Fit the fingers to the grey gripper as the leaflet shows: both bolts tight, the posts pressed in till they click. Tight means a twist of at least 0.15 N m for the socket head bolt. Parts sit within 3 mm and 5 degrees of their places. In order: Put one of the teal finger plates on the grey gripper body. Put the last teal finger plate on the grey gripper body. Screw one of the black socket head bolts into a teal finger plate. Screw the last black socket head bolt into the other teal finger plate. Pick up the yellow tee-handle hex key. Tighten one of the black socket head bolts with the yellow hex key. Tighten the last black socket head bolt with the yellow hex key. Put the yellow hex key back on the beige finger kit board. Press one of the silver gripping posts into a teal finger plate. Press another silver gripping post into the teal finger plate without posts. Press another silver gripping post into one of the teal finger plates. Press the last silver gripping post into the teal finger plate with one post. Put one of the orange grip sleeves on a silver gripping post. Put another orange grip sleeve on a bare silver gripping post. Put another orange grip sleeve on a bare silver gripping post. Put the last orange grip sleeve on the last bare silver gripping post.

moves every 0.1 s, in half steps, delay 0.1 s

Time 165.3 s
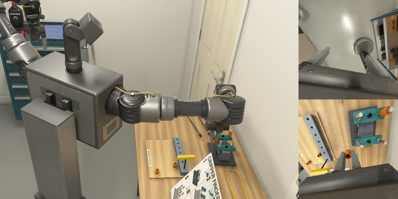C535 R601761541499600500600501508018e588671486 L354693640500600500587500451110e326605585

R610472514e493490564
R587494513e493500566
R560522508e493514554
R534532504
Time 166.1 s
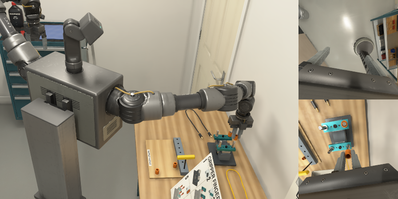C535 R627759544500600500600500508018e586671503 L354693640500600500587500451110e326605585

hold
R500510500
R500522500
R500528500
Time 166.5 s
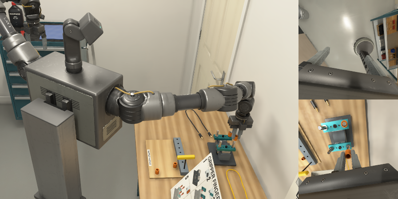C535 R627760544500600500600500508018e586671503 L354693640500600500587500451110e326605585

R500528500
R500528500
R498528501
R498526500
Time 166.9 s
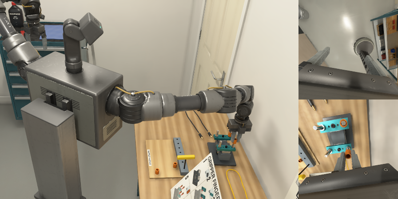C535 R627766544500600500600500508018e586675504 L354693640500600500587500451110e326605585

R500526500
R500522500
R500518500
hold
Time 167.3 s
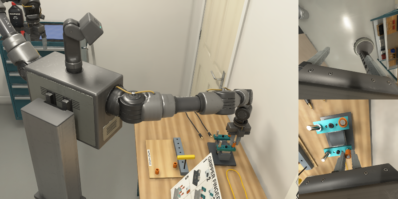C535 R627771544500600500600500508018e585678505 L354693640500600500587500451110e326605585

hold
hold
hold
R500504500500500500516
hold
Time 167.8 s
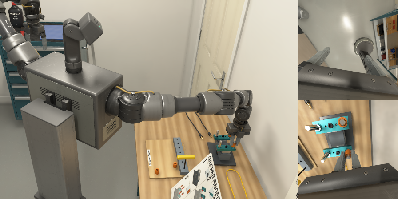C535 R627771544500600500600500508018e585678505 L354693640500600500587500451110e326605585

hold
R500500500
R500492500
R500480500
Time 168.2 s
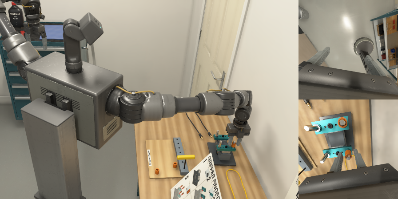C535 R627772544500600500600500508034e585678505 L354693640500600500587500451110e326605585

R500466500
R498454500
R484450500
R460452503
